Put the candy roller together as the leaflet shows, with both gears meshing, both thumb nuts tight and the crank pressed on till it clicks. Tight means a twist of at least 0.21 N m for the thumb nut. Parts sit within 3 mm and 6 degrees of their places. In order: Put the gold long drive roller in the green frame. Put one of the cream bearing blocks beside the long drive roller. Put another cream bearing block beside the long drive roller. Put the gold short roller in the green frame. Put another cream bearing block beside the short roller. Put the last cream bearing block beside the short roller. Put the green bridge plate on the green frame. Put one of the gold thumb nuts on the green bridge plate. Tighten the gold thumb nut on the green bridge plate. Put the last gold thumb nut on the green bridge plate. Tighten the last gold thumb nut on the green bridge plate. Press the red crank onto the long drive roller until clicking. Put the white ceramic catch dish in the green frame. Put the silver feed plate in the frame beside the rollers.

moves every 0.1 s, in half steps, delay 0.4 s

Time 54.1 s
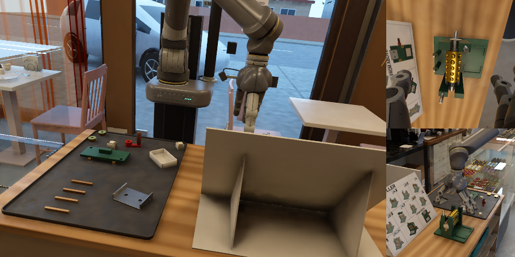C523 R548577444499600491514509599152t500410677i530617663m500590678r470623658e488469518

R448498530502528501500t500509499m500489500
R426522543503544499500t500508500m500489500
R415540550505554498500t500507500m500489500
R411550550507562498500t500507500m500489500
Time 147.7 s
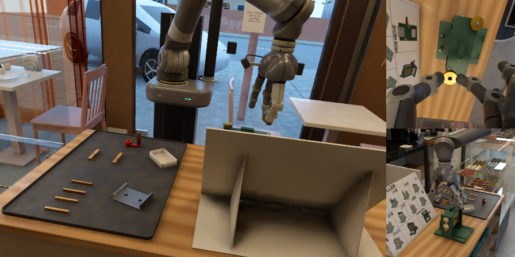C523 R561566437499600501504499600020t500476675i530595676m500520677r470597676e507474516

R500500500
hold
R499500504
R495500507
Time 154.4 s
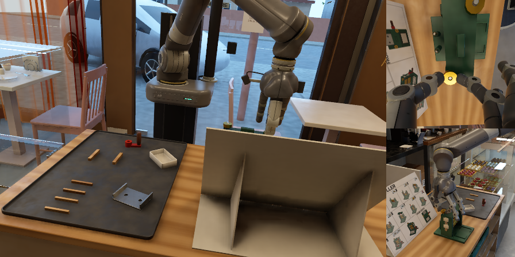C523 R563576437500600500531500595021t500476675i530595676m500520677r470597676e508475514

R500500500500602500500e527502514
R502500501500602500500e527502514
R501498503500604500500e524502511
R501498503500604500500
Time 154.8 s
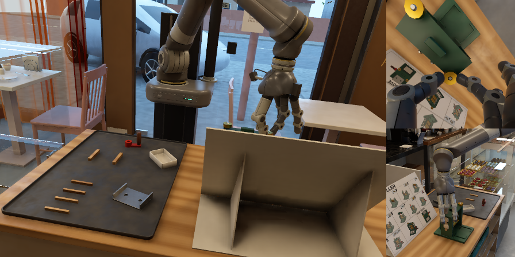C523 R563576437500600500582500557021t500476675i530595676m500520677r470597676e512475516

R502500501500604500500
R502500501500604500500
R502498501500604500500
R502498501500602500500
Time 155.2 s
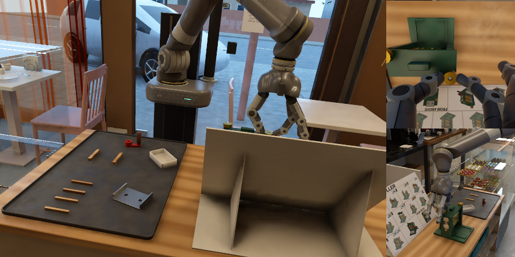C523 R563576437500600500596500471021t500476675i530595676m500520677r470597676e517475519

R503500499500602500500
R503500499500604500500
R503500499500604500500e530508516
R503500499500604500500
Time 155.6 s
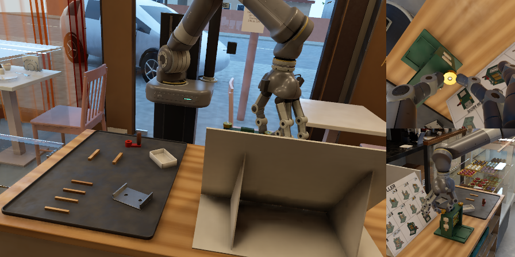C523 R563576437500600500545500411021t500476675i530595676m500520677r470597676e521476521

R503500499500604500500t500510497
R501500498498606499500
R501500498497606501500
R501500498500596500500
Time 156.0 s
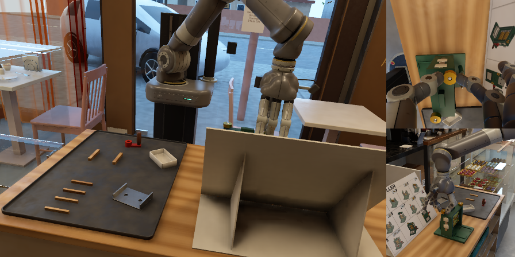C523 R563577437500600501476500403021t500475675i530595676m500519677r470597676e527478523

R501500498500578500500
R499498497500548500500
R499498497500518500500
hold
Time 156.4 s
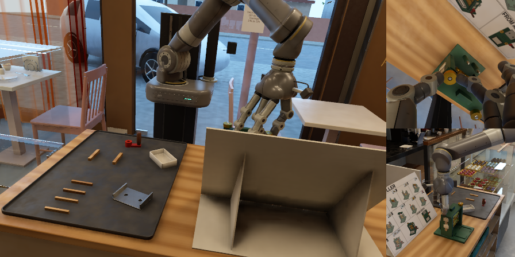C523 R563576437500600500413500451021t500476675i530595676m500520677r470597676e532479527

hold
R500500500500500500500
hold
hold
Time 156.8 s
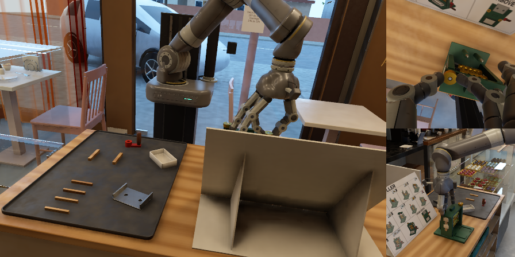C523 R563576437500600501401500489021t500476675i530595676m500520677r470597676e535481528

hold
R499500497500498500500t500507498m500490496
R500500496500496500500t500503499m500496498
Rt500499500m500501500
R500500496498494499500t500498500m500502500
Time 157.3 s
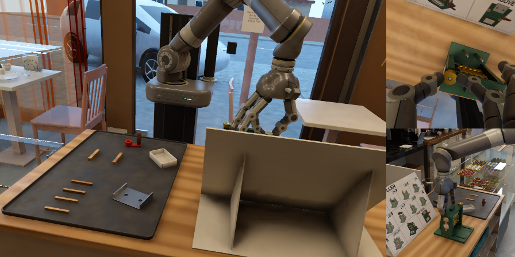C523 R562577437500600501401500490021t500476675i530595676m500520677r470597676e535481528

R499500497498476499500t500497500m500503500
R500500500500452500500t500497500
R499500502500424500500m500502500
R499500502500404500500i500510495m500503500r500509495
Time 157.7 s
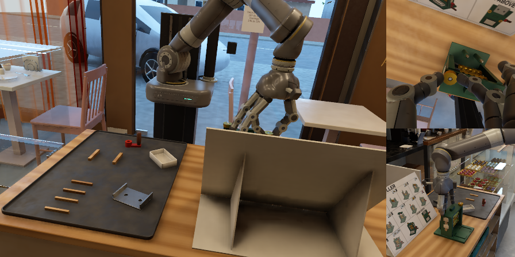C523 R563577437500600501401500487023t500475675i530595676m500521677r470597676e535481528

R499498502500396500500i500512494r500511494
R500498500500394500500i500514493r500513492
R500500500502394501500i500514491r500514490
R500500500502394501500t500499500i500514490r500513490
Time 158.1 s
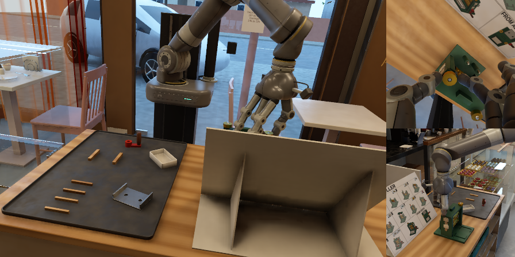C523 R563577437500600500417500445029t500472676i530595676m500524677r470597676e532479526

R500500500500394500500i500512491m500501501r500511491
R499498502501394498500i500509493r500508494e481494493
R497500501501396498500r500505496
R500500500500396500500i500502498
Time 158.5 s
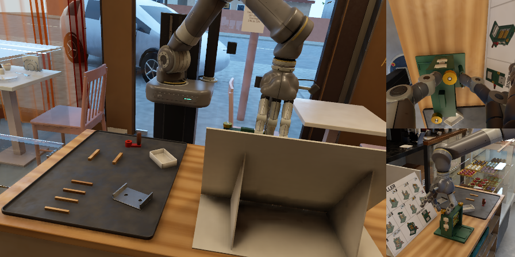C523 R563577437499600500484500401031t500472676i530613666m500526677r470614666e526477523

R500500500500396500500r500501499
R499498502500398500500
R499500502500400500500
R499500502500400500500
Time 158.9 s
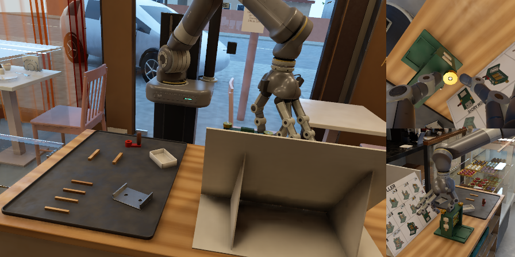C523 R563577437500600500561500421033t500471676i530624658m500527678r470624658e521476521

R500500500500400500500
R500500500500400500500
R500500500502400501500
R500500500502400501500e488502491
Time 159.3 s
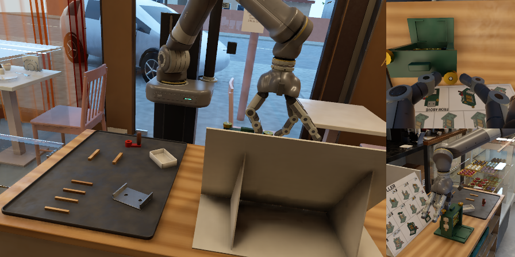C523 R563576437500600500599500489033t500471676i530624657m500527678r470625657e516475518

R500500500500400500500
R499500502500400500500
R498500499500410500500
R498500499500428500500
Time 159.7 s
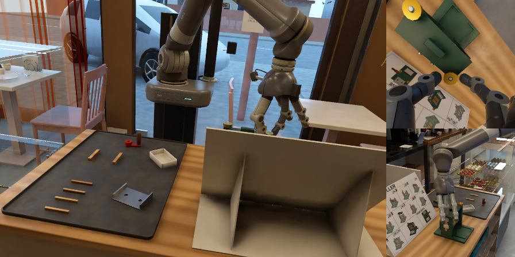C523 R563576437500600500584500554033t500471676i530624657m500527678r470625657e511475515

R500500500500454500500
R500498500500480500500
R500498500
hold
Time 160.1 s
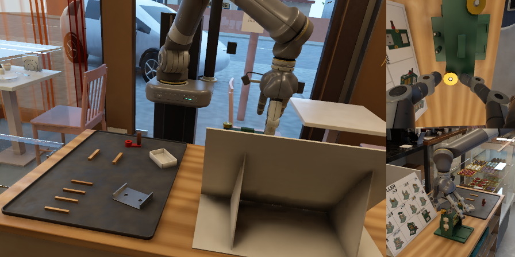C523 R562576437500600500517500598033t500471676i530624657m500527678r470625657e508476513

hold
R500500500500502500500t500504500m500495500
hold
R500500500500504500500t500504500m500495500
R499500502500508500500m500496499
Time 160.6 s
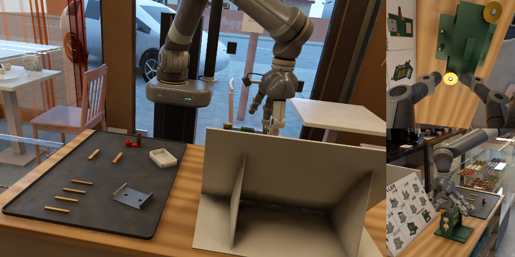C523 R563576437499600500502500600033t500471676i530624657m500527678r470625657e507476512

R499500502500524500500t500509497i500495504m500485494r500495504
R500500500500546500500t500515495i500493506m500476490r500493506
R500500500500572500500i500492506r500493506
R500500500500592500500t500514495i500492506r500492506
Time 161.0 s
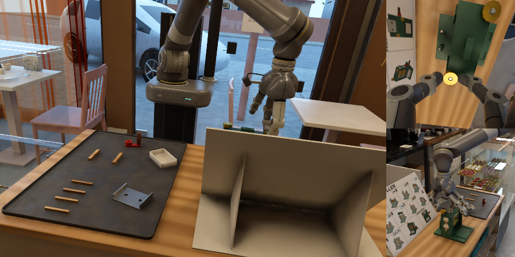C523 R563576437499600500504500600026t500474676i530624657m500523678r470625657e507476512

R500500500500600500500i500492506m500480492r500492506
R500500500500602500500t500512496i500492505m500481493r500492506e522498515
R500500500500600500500i500492505m500482493r500492505e523498517
R500500500500600500500i500492505r500492505
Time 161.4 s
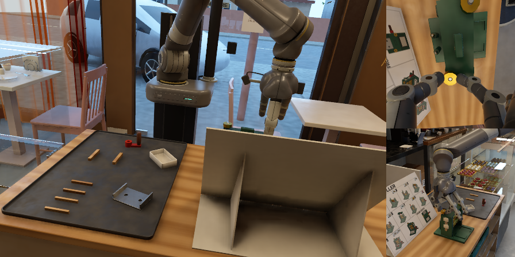C523 R563577437499600500538500592021t500476675i530618662m500520677r470619662e509476513

R498500499499600502500t500511496i500492505m500482494r500492505
R498500499499602502500i500492505r500492505
R498500499500602500500i500493504r500493504
R498500499498600499500m500483494r500496502
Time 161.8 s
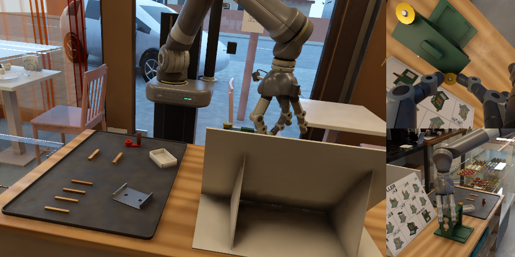C523 R563577437500600501592500538021t500476675i530608669m500520677r470610669e513475516

R497500501500600500500t500510497m500484494
R497500501500604500500t500509497m500485495r500499500
R497500501500606500500i500499500r500498500
R497500501499606502500m500486495r500498501e529506515
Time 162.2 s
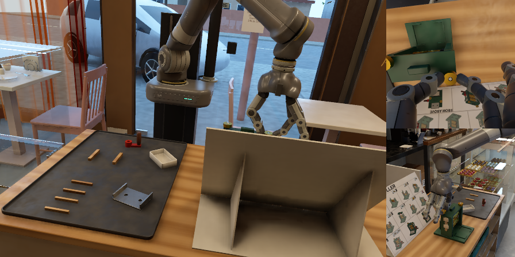C523 R563577437500600501596501471021t500476675i530600674m500520677r470601674e517476518

R499500502500606500500t500508497i500499500r500497501e530508516
R499500502500606500500i500498500m500487495
R499502502500606500500t500507498
R499502502500604500500
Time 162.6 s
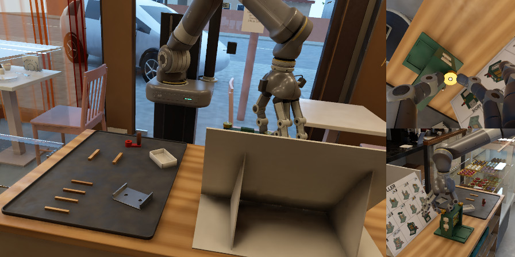C523 R563577437500600500537500407021t500476675i530597676m500521678r470597675e521476521

R499500502500604500500t500508497
R499500502500606500500t500509497m500485495
R499500502500596500500
R499500502500576500500e528512510
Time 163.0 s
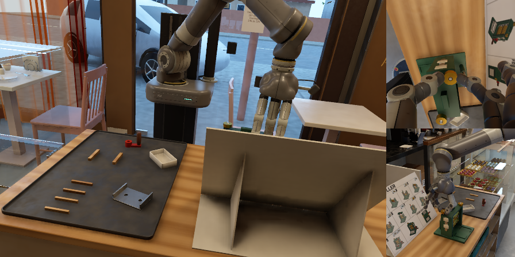C523 R563577437500600500456500410021t500476675i530594676m500521678r470594676e527477524

R499500502500548500500
R501500503500520500500
hold
hold
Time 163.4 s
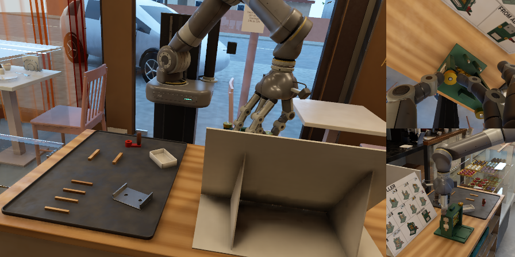C523 R563577437500600500405500467021t500476675i530594676m500521678r470594676e533479527

Rt500506498m500490497
R499500502500496500500t500502499m500496499
Rt500499500m500501500
R500500500500492500500t500498500m500502500
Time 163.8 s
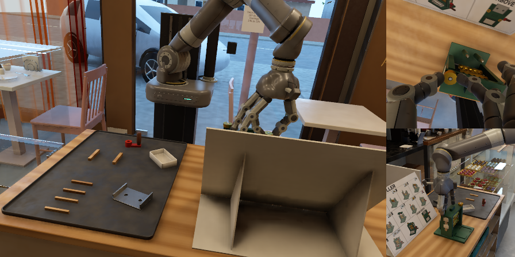C523 R563577437500600500401500490021t500476675i530594676m500521678r470594676e535480528

R500500500500474500500t500497500m500503500
R500500500500452500500t500497500m500503500
R500500500500424500500i500504498m500503500r500504498
R500500500500402500500i500511495r500511494
R500498500500394500500t500499500i500519490m500502500r500517491
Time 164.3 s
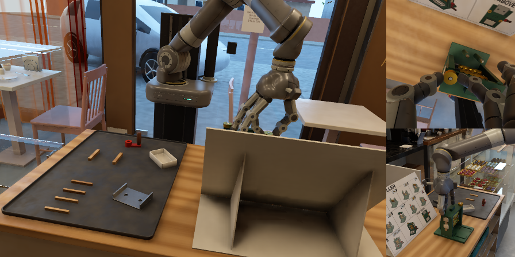C523 R563577437500600500401500487025t500475675i530594676m500523678r470594676e535480528

R498498499502394501500i500517490r500517490
R498498499502396501500i500515490r500515490
R500500500501396498500t500499500i500512491r500513490
R499500502501394498500i500509493r500510492
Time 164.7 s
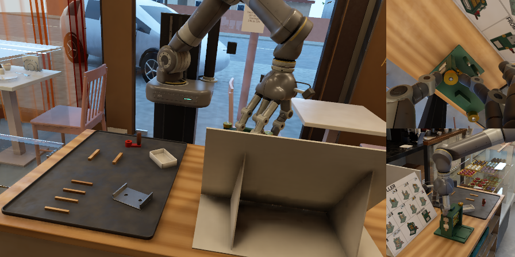C523 R563577437500600500423500437030t500472675i530598674m500526678r470598674e530478526

R498500499500394500500e483496489
R501500498500394500500i500503497r500503497
R500500500500396500500
R498498499500398500500r500501499
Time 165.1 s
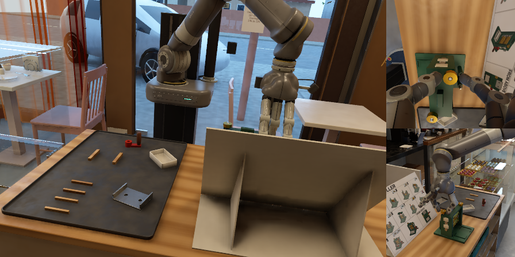C523 R563577437500600500494500400032t500471675i530619662m500527678r470618662e524477523

R500498500502398501500
R500500500502398501500
R500502500500400500500
R500500500500400500500
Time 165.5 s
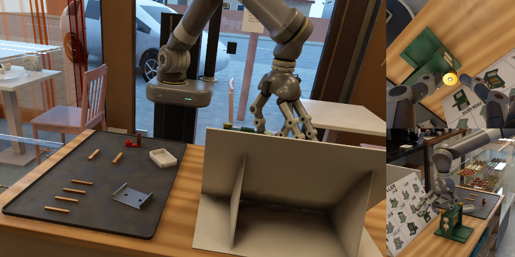C523 R563577437500600500569500428033t500471675i530624657m500527678r470624657e519476520

R499498502500400500500
R500500500501400498500e486500493
R500500500500400500500
R500500500500402500500
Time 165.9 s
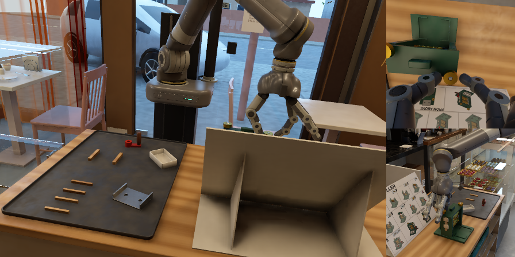C523 R563577437500600500600500499033t500471675i530624657m500527678r470625657e515476517

R500500500502400501500
R498500499500410500500
R500500500500428500500
R500500500500452500500
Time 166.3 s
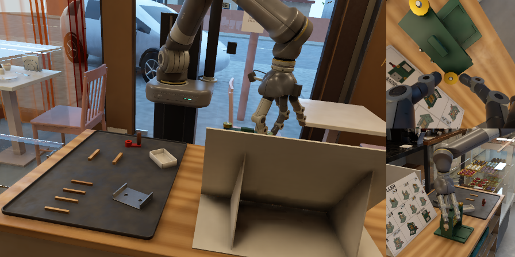C523 R563577437500600500572500570033t500471675i530624657m500527678r470624657e511475515

R501500498500480500500
hold
hold
hold
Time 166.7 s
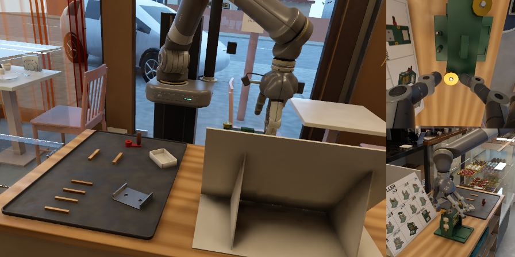C523 R563577437500600500512500599033t500471675i530625657m500527678r470624657e507476512

Rt500504500m500495500
R497500501500502500500
Rm500495500
R500500500500506500500t500499501m500499500
R501500498500526500500t500505498i500498503m500490496r500498502
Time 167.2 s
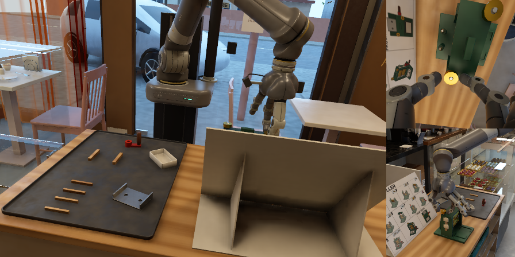C523 R563577437500600500503500600033t500471675i530625657m500527678r470624657e507476512

R500500500500548500500t500513495i500495505m500478491r500496504
R500498500500572500500t500514495i500493506m500476490r500493506
R501498498500592500500t500516494i500492506m500472488r500492506
R501498498498600499500t500518493i500492506m500470486r500492506
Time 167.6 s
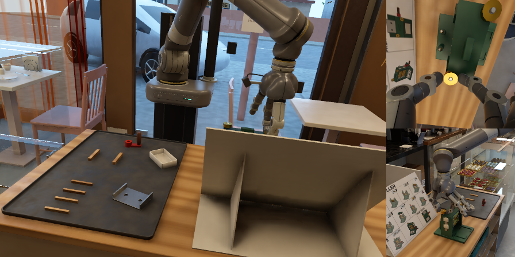C523 R563577437500600500505500600026t500474676i530625657m500523678r470624657e507476512

R501498498498602499500i500492506m500471487r500492506e523496517
R498498499500602500500t500517494i500492505m500472488r500492505
R499498497500600500500t500516494i500492505m500473488r500492505
R499498497500600500500i500492505r500492505
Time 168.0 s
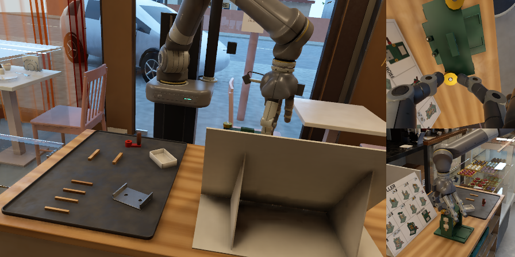C523 R563577437500600501555500583022t500476675i530617663m500521677r470618662e509476513

R498498499499602502500i500492505m500474489r500492505
R498498499499600502500t500515494i500492505r500492505
R498498499500600500500i500494503r500491504
R498498499500602500500
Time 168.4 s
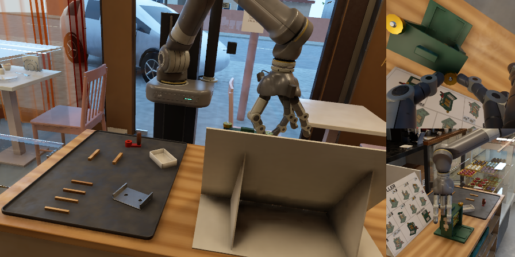C523 R563577437500600500598500520022t500476675i530608669m500521677r470608669e514476516

R498498499500604500500
R498498499500606500500i500498501m500475489r500499501e526504516
R498498499499606502500
R500498500499604502500
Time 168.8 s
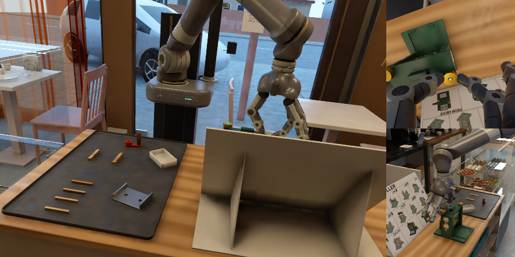C523 R563577437500600501583500445022t500476675i530599675m500521677r470599674e518476519

R498498499500606500500
R498498499500606500500
R499498502499604502500
R499498502497606501500
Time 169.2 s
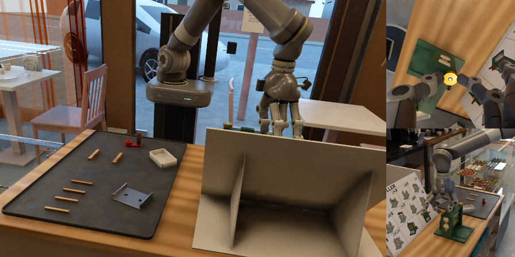C523 R563577437500600501517501401022t500476675i530596676m500521677r470595676e523477522

R499498502498606499500t500516494i500499500m500474489e532510518
R499498502500594500500
R500498500500574500500
R500498500500548500500
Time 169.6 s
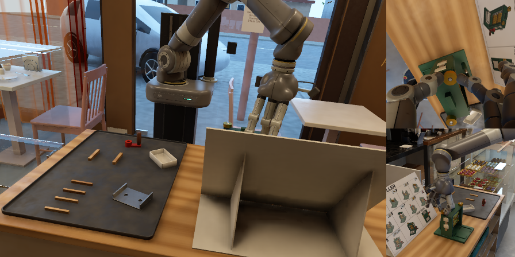C523 R563577437499600501439500421022t500476675i530596676m500521677r470595676e528478524

R500498500500520500500
hold
hold
Rt500512496m500480493
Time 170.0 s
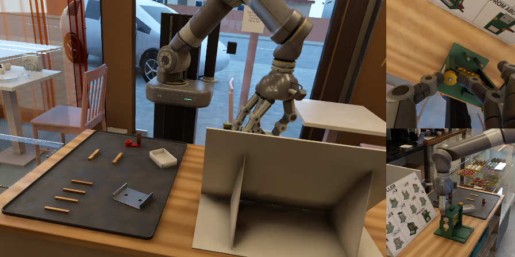C523 R563577437500600500402500480022t500476675i530595676m500521677r470595676e534480527

R500498500500498500500t500504499m500493498
Rt500499500m500501500
R499498502500494500500t500498500m500502500
R499500502500474500500t500497500m500502500
R500500500500452500500
